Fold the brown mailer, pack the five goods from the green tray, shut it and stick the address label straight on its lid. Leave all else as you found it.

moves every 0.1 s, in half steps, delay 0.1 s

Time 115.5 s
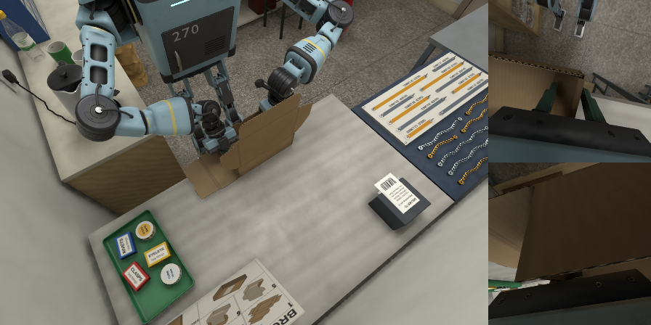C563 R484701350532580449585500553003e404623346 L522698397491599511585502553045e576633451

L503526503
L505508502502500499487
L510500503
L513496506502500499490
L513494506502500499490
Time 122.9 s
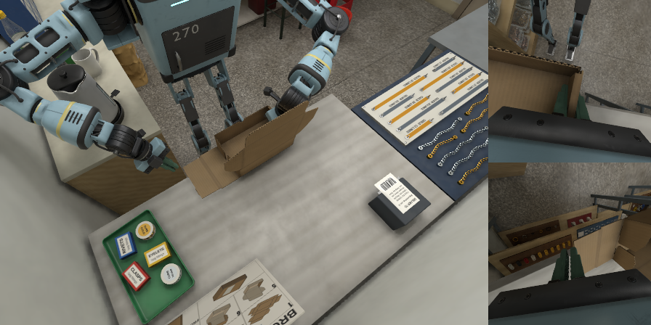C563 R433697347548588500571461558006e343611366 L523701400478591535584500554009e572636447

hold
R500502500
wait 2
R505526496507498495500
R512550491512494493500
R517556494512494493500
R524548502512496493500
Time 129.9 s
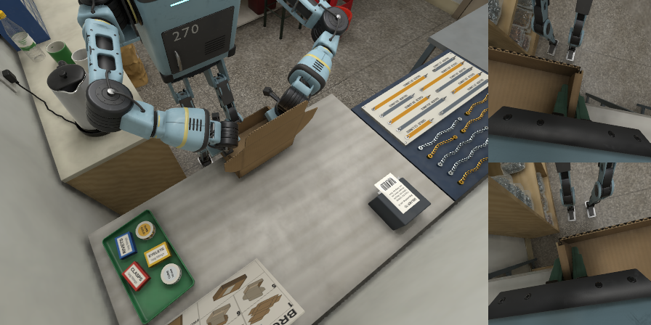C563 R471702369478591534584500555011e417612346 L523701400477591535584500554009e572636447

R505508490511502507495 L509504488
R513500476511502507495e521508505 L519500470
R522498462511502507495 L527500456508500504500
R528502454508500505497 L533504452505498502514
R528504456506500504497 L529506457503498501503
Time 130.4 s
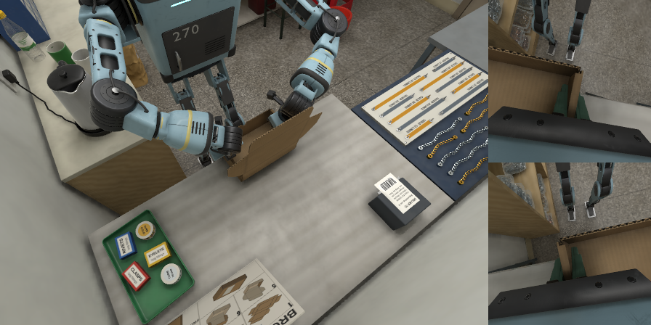C563 R474701364477590536584500554009e420613347 L526701394476590537584500554009e570635443

R526506461506502504514 L521506469503500501523
R516506475505502502500 L509506484503500501500
R507504491505504502524 L501498497499500498518
R502488499499504498500 L497476503486500490500
R499470503491504493500 L498450505475500484500
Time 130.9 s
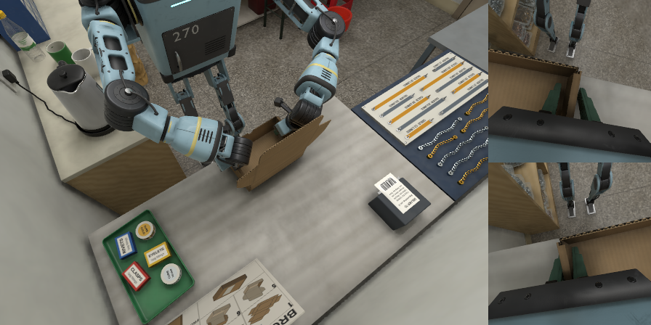C563 R480701355477590536584500555019e426615349 L531700388477590536584500554033e567634439

R498450505481502488500e467440486 L496436506470500481500e541456532
R496440508476500486500e464428488 L496436506468500482500
R496434506472500482500e456426491 L501434508468500482500
R496432506472500481500e456428495 L507438512469500484505
R496432506474500482505 L527444528468500495500
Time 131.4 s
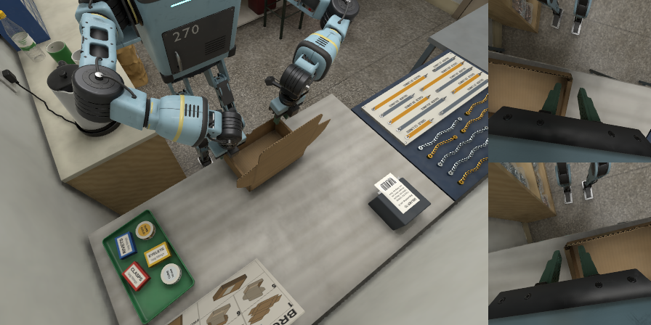C563 R479689356487597520584500554033e416599345 L530686389492599512584500554033e577624448

R496440506477500485500 L550450543469502507500
R499464504486500490497 L566454553471502513497
L569456554471502515500
L563460549474502516500
L554466542480502514500
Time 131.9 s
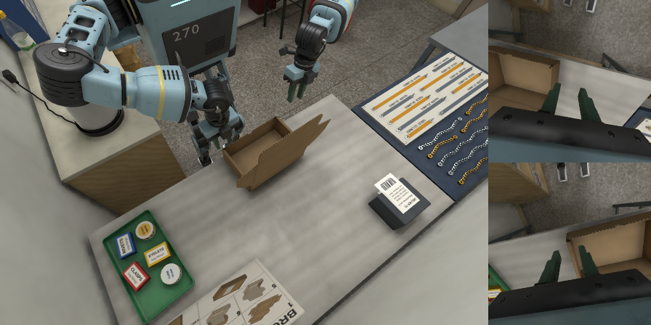C563 R478674357501600500584499554035e409588345 L544669401490597479584520550035e590617478

L532480524488502507500
hold
hold
hold
hold
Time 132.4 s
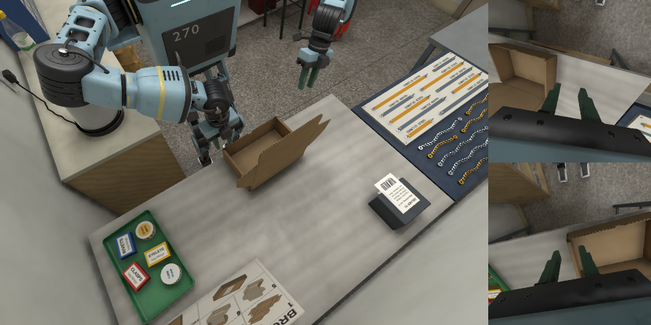C563 R478675357501600501584499554035e409588345 L551664406483594469583530546035e591614494

hold
L501502502
hold
L500504500501500502500
L500502500
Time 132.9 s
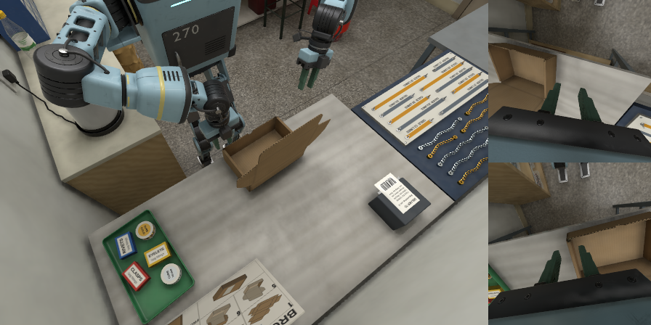C563 R478675357500600501584499554035e409588345 L551665407483594469583530547035e591614494

hold
hold
B504501502
B516502508
B530504515
B537506518
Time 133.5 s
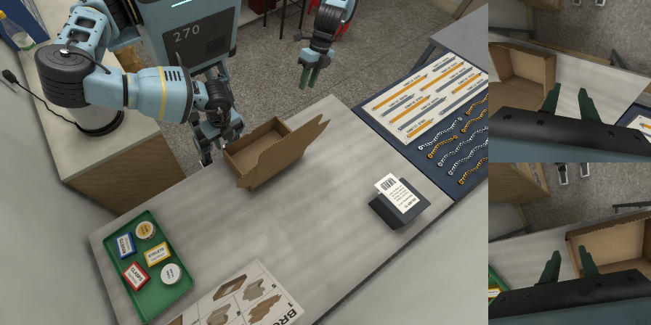C563 R480674356501600500583499555035e412588343 L552664406483594469583530547035e592614494

B533505515
B518503509
hold
hold
hold
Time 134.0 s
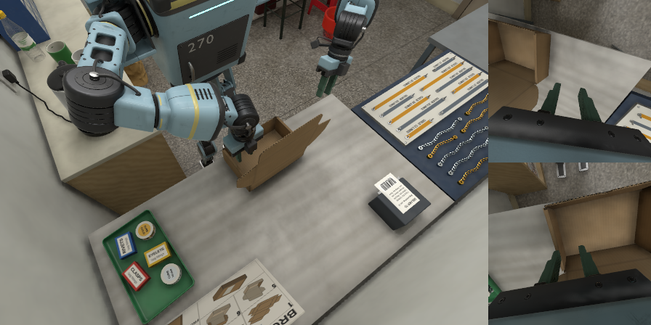C563 R495675346500600501581499559035e426588331 L565665399484594469580531551035e600614490

hold
hold
hold
hold
hold
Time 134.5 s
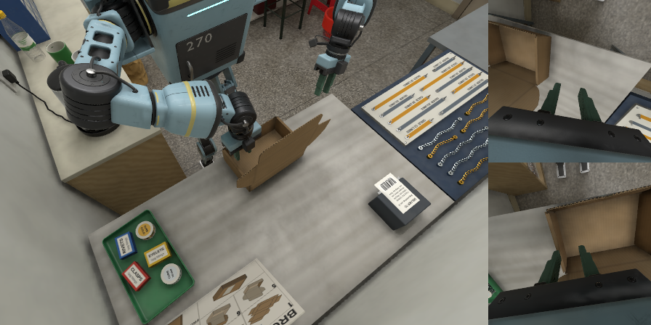C563 R494675347500600501581499559035e425588331 L564665400484594469580531551035e599614490

hold
R473500478498512501503
R441500456498524501509
R417502441498534501500e415496495
R402506429496542501506e402494500
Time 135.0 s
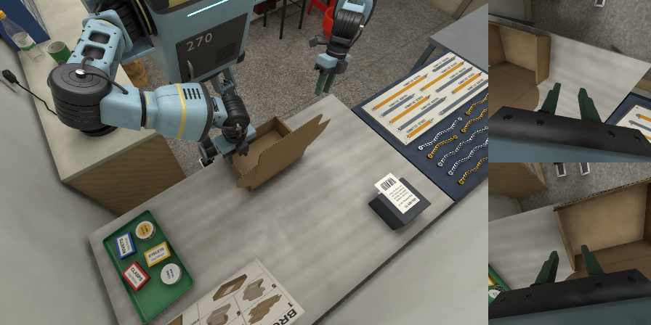C563 R488675342500600500586500551044e419588330 L564665400484594468580531551035e599614490

R398506420496548501500e395510504
R396504414494554502505e395528509
R400504407494560502500e411524513
R408510406494564502503e431516515
R419508406492566503500e447524513
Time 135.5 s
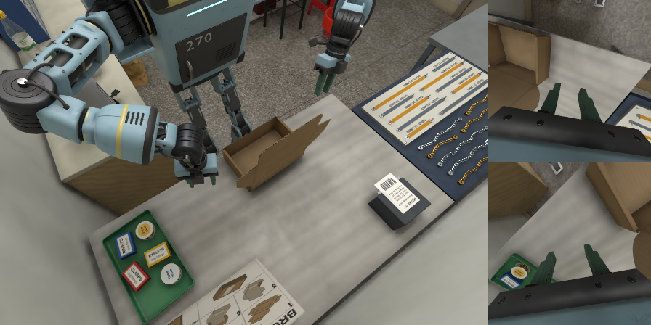C563 R461676320498600496600502505055e391591332 L564665400484594469580531551035e599614490

R424508409492566503504e461528510
R428508409492566503500e477516506
R430508408492568503504e487510505
R433508410494568502500e498508501
R434510413494566502500
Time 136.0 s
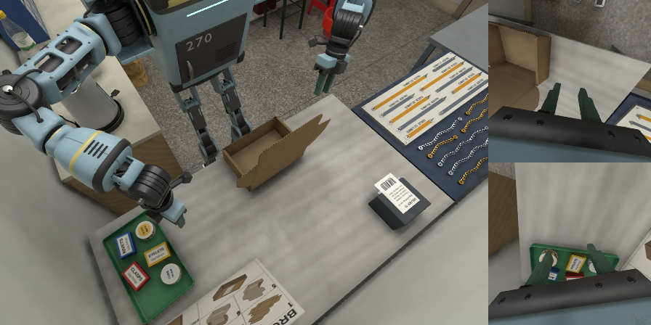C563 R439679294492599493582502444066e382596335 L564665400484594469580531551035e599614490

R440514422494558502500
R455506435494548502500
R474504465496526501500
R494502489498508501505
hold
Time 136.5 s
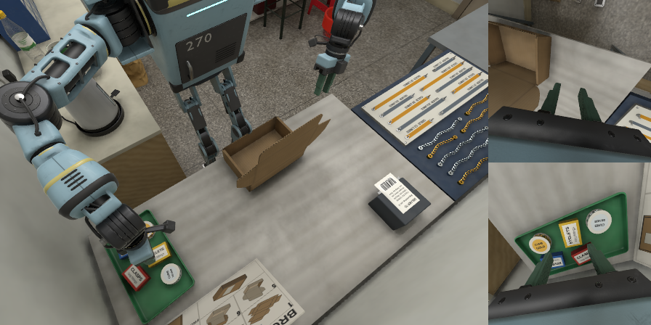C563 R426681275488599494547501412066e385600333 L564665400484594469580530551035e599614490

hold
R501500502498498501497
hold
R500500500500500500500
hold
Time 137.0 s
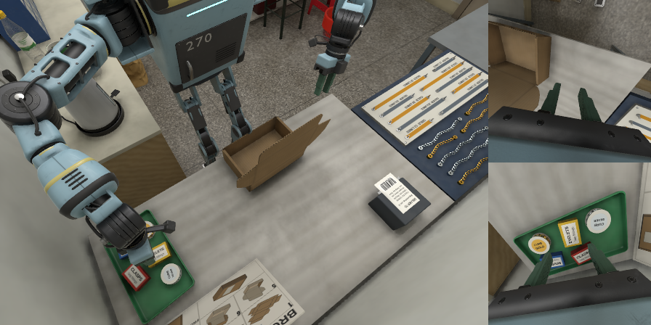C563 R425681275487599493547500411068e384600333 L564665400484594469580531551035e599614490

hold
R502528495500500500497
R503556490500500500494
R503572490e531530491
R503570490
R502560495
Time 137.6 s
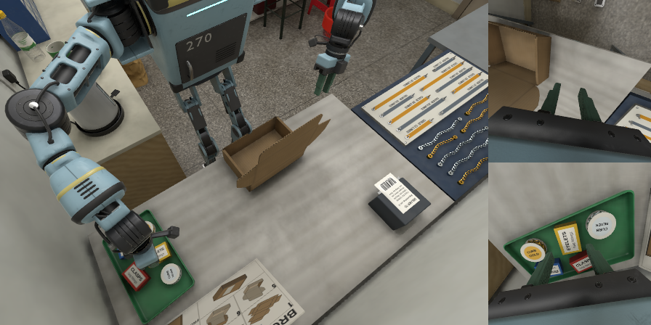C563 R426691274487599494546500411062e389604332 L564665400484594469580530551035e599614490

R500548500
R500526500
R500508500
hold
R500500500500500500474
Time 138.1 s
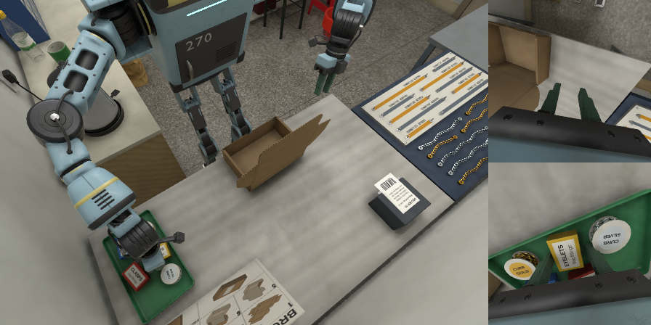C563 R426701273487599493547500411062e393610331 L564665400484594469580531551035e599614490

R500500500
hold
hold
hold
hold
R501466502
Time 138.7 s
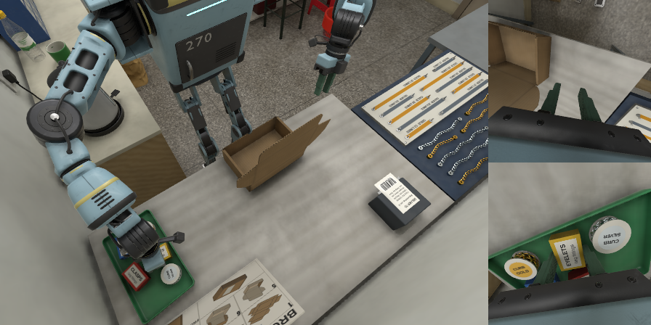C563 R426701273487599493547500411047e393610331 L564665400484594469580531551035e599614490

R503432508500496500500
R521418528500478500500e465448509
R542426557502458499500e464450511
R559446579500444500500e466460512
R568472592500436500500
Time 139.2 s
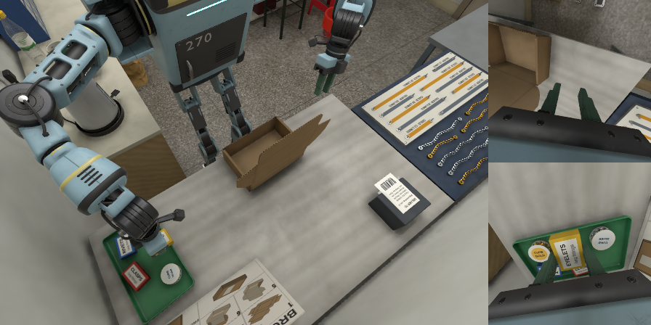C563 R433684282490599490565499424047e385600333 L564665400484594469580531551035e599614490

R571482600503432501500
R569480601503430501500
R571482602502430499500e514482497
R577484600500434500500
R590486599500438500500
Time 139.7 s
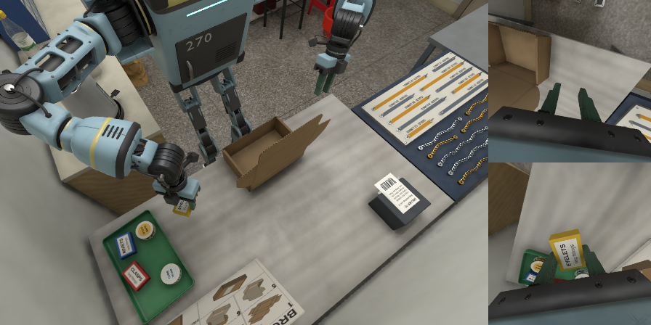C563 R452679309497599486598500480047e383595334 L564665400484594469580531551035e599614490

R599490591502444499500e574488481
R611494581502456499500e599488481
R616498573500466500500e612494485
R620500565500472500500e619500493
R623500562502476499500e622504502
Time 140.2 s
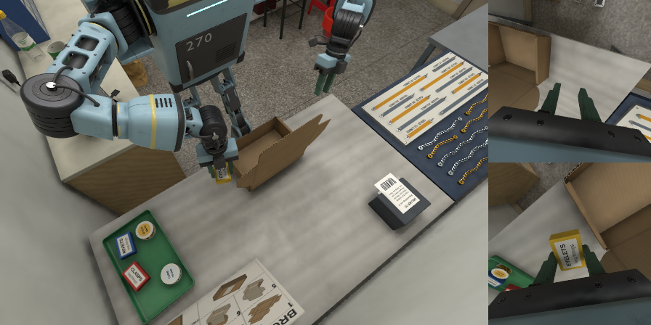C563 R478677331502599486598501521047e406592330 L564665400484594469580530551035e599614490

R623504562502476499500e621508511
R619506563499476498500e618512521
R619504563499476498500e615516530
R618500561499476498500e610516539
R616506560500478500500e604520547
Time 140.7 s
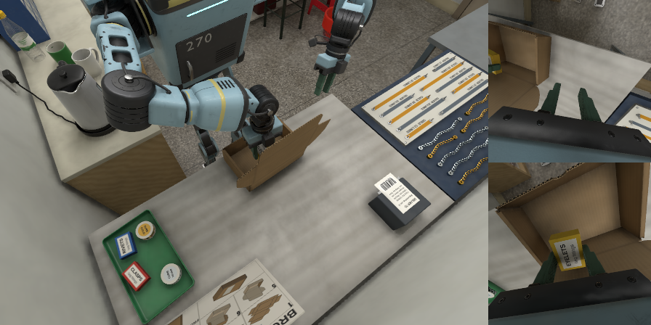C563 R514678350506599488589500545047e440595334 L564665400485594469580530551035e599614490

R605516555500480500500e595526550
R567542533499486498500e562536537
R530570512e531548521
R508580497e512550510
R502578495e510548509
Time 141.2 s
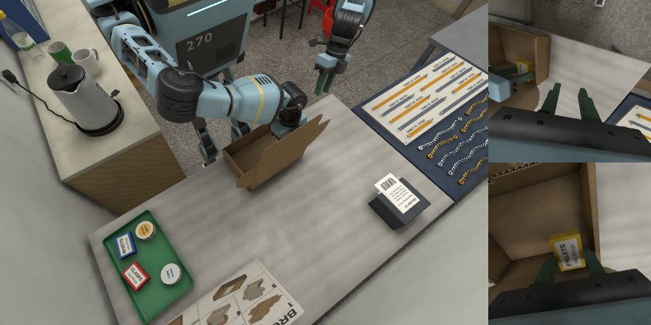C563 R534687360507599488583501556047e461604345 L564665400484594469580531551035e599614490

R500562494e505538509
R501542496e503526508
R501520497
hold
R499498498
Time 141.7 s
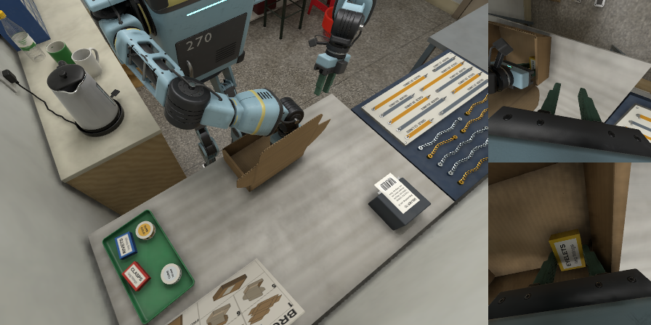C563 R534702359508599488583500556047e463613348 L564665400484594469580530551035e599614490

hold
R499500498500498500514
R500494500500498500508
R500484500
R498452501
R494420502
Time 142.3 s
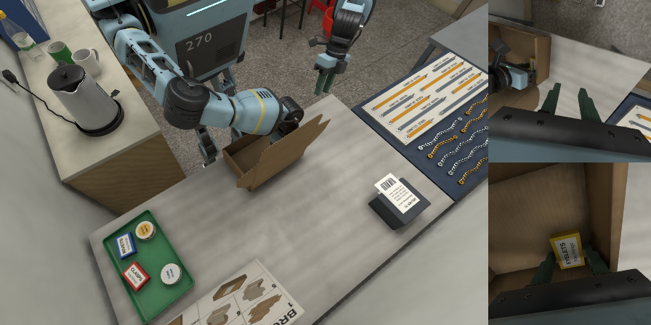C563 R534700359508599488582500557055e462612347 L564665400484594469580531551035e599614490

R489404500e481436483
R478406493e472434481
R442434474500494500505e438448463
R400466454501488502504e400464447
R377490438503484501500e378478447
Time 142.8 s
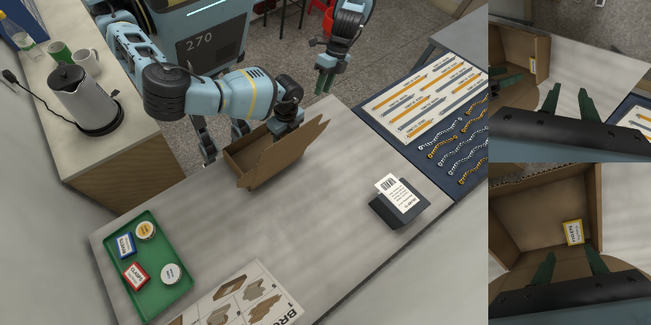C563 R527677357509599488581500558060e453597341 L564665400484594468580531551035e599614490

R373502433503482501500e371488456
R372504434500484500500e364492467
R370504437501484502504e363498480
R372500434501484502500e361496493
R375500431500482500503e366498506
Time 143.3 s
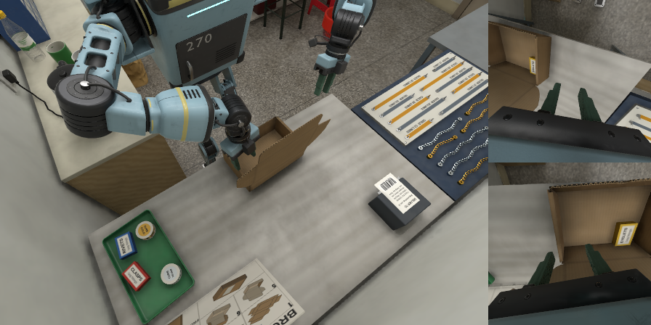C563 R493676339510599490571500570063e417593329 L564665400484594469580531551035e599614490

R377502430500480500500e366504517
R377502430499476503503e374510527
R377504430499466503500e381514537
R378506429501458502503e394518543
R381510431501452502500e408516544
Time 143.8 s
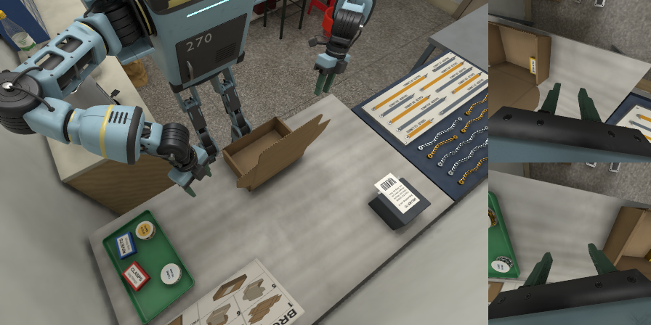C563 R462677322512599492556500583069e380595335 L564665400484594469580531551035e599614490

R386514433500448500503
R392508431498446501500
R394504430498448501500
R407506438501454502500
R425506446501462502500
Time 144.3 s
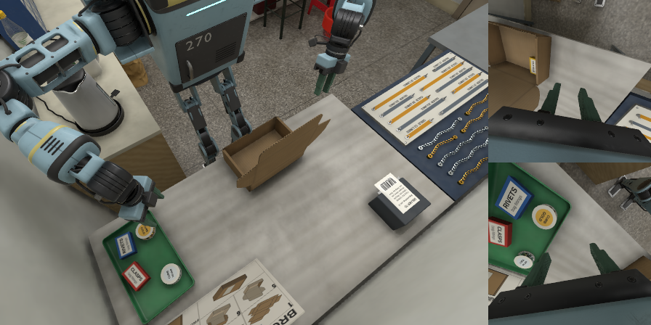C563 R427679300514599499508500600075e361600346 L564665400484594468580531551035e599614490

R456504467498476501500
R485502488498490501505
R499500498
R502500499498500501497
hold
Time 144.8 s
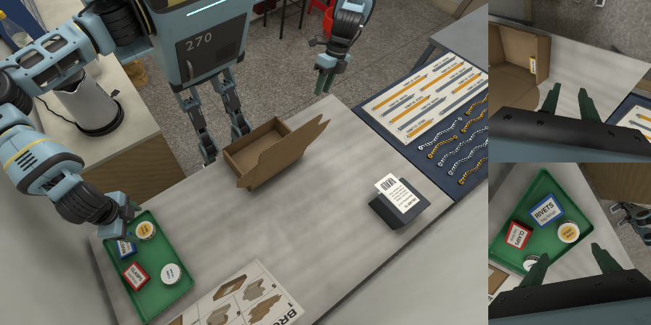C563 R416680293514599502489500599080e360601347 L564665400484594469580531551035e599614490

hold
R494530500500494500497
R490560502502488499494
R492574501502488499500
R494574500500488500500
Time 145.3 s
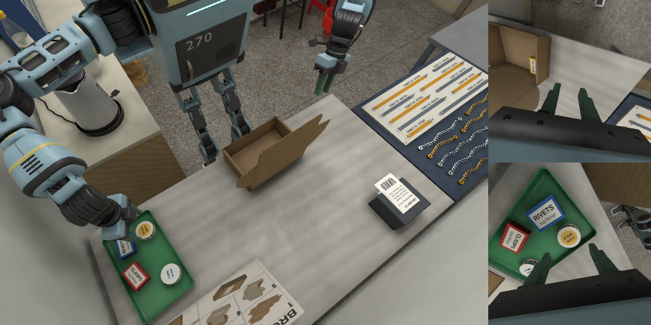C563 R415686293514599503484500599071e361603346 L564665400484594469580531551035e599614490

R496564501
R498548501
R500526500
R499508498498500501500
hold
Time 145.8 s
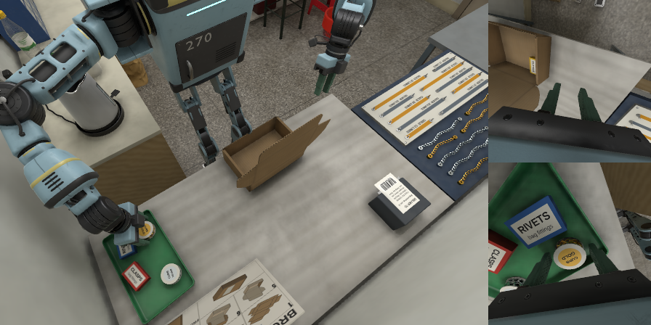C563 R414701293514599504479499598071e365607343 L564665400484594469580531551035e599614490

R498500501500500500473
hold
R500500500
hold
hold
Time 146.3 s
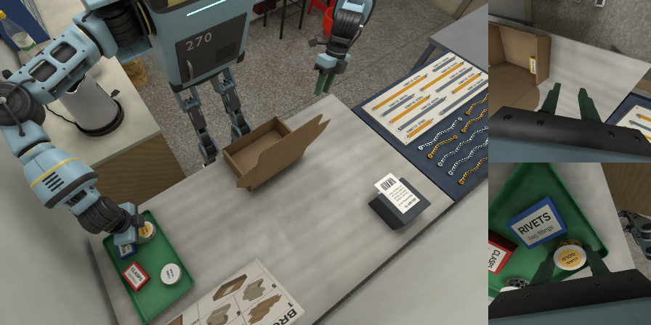C563 R414702293513599503479500598055e365607343 L564665400484594469580531551035e599614490

hold
R500464500
R504430505500504500500
R528418524500518500500e478470515
R558428547500532500500
R581450560500542500500
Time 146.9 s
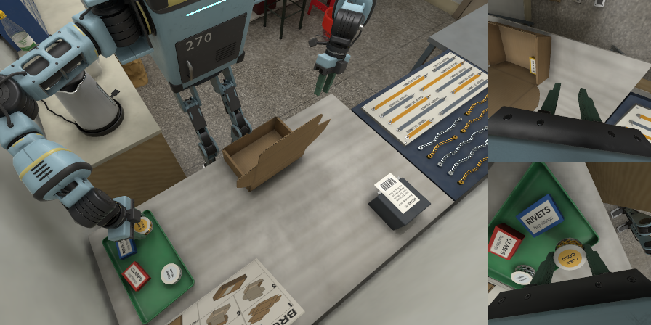C563 R416689295514599502485500599054e361603346 L564665400484594469580531551035e599614490

R593470568502550499500
R599480572502554499500
R601484572502554499500e548484468
R601484574502552499500
R601482572500550500500
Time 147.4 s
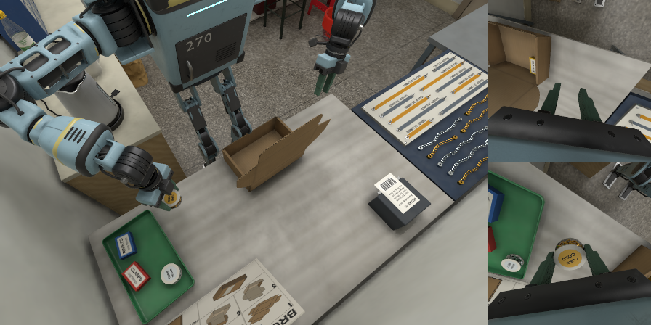C563 R439681312513599496526500597054e367600342 L564665400484594469580530551035e599614490

R602486576500544500500
R604492579502536499500e601486461
R607496584501528497500e615488466
R609500588502522499500e628494472
R610502590502520499500e636502482
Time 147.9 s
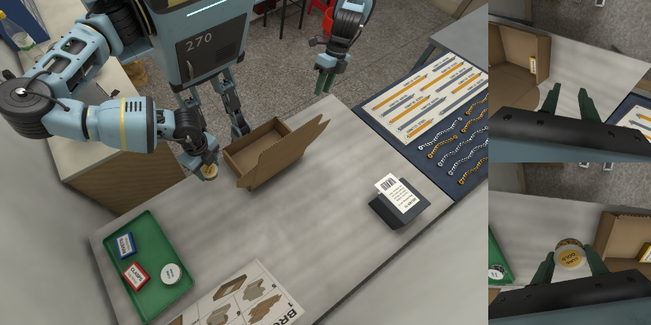C563 R470677335511599491564500577054e393596331 L564664400485594468580530551035e599614490

R609498584500518500500e637504495
R611496581499518498500e637506507
R609500584499518498500e637510520
R607502584500518500500e631514531
R599510579502518499500e620518541
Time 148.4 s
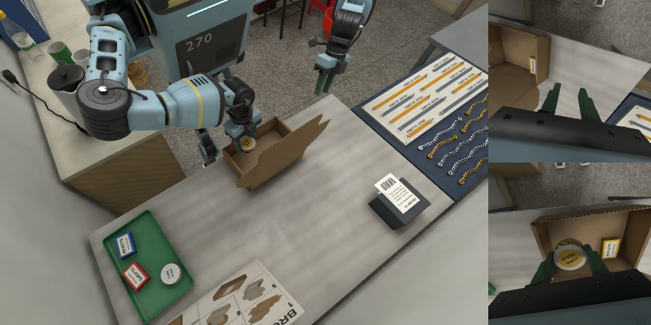C563 R501677359509599489577500564054e432597331 L564665400484594469580530551035e599614490

R573534559501514497500
R541564530499506498500
R514582510
R503584501e512548510
R497572499e507538506
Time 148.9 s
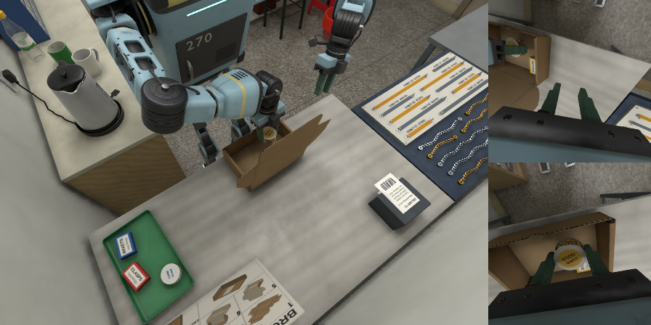C563 R518690373507599489583500556054e453608340 L564665400484594469580530551035e599614490

R497552499
R497530499
R499510498
hold
hold
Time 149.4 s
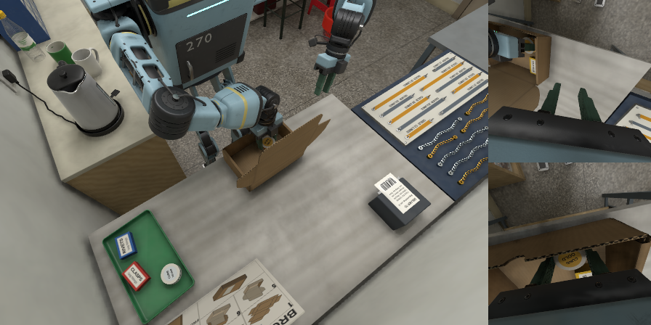C563 R517702373508599489582500557054e454615341 L564665400484594468580531551035e599614490

R502496499500500500515
R502484499500500500508
R502452499
R502420499
R497400499e488436490
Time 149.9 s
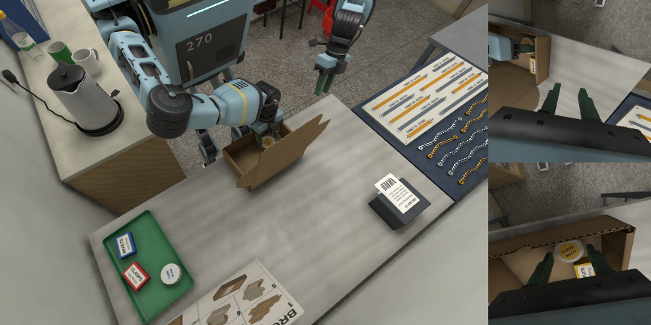C563 R518697373508599489582500557062e453612341 L564665400484594469580531551035e599614490

R486400490e476432486
R452430456e436450470
R414470423e395472457
R394488407e370482458
R390496408e368490470
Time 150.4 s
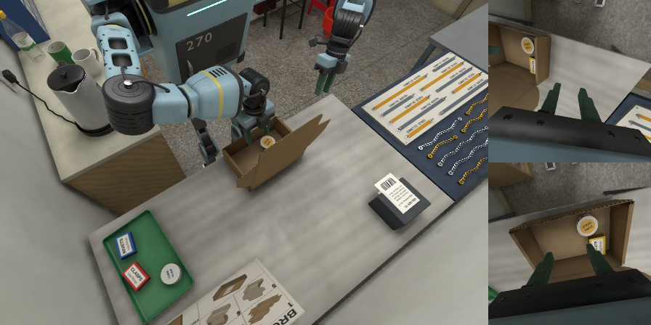C563 R505676361508599489582500557062e439598334 L564665400484594469580531551035e599614490

R391500406e363494482
R390506404e364498494
R393506399e366500506
R396506395e380504516
R400506396e393504522
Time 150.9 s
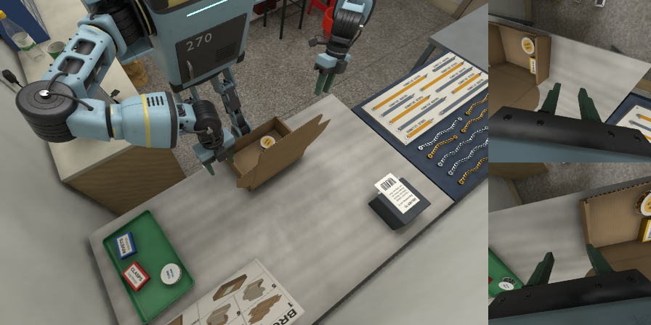C563 R474677333509599489582499557062e401596330 L564665400484594468580531551035e599614490

R408506395e413506523
R421506388e441508519
R433504380e466506512
R437508374e487508505
R437510370501498502500e502512499
